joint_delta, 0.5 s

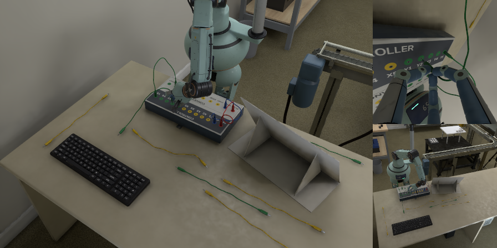R joints -25 54 100 -39 66 164, 380 35 111, -24 -72 -65, -19 -63 76, 5, tips 0 -18 147, 7 -1 142, -7 -1 141. Torso joints 311. Base. Camera 1336 759 1147, -58 -39 -71, -56 83 0

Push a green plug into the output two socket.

R500511495497496507502t500502500i484497490m516497490 B500500500
